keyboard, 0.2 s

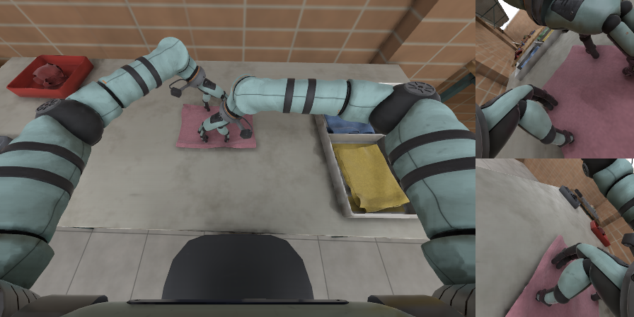R -72 437 297, 0 100 0, -100 0 7, 53, tips 12 7 104, 18 72 105, 3 72 106. L -74 437 430, 0 100 0, -100 0 3, 53, tips 13 -6 105, 17 -72 105, 3 -72 105. Base. Head 0 49. Camera 450, 0 89 46, 100 0 0

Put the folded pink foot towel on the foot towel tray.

R> d1 f3 x1 L> d1 f1
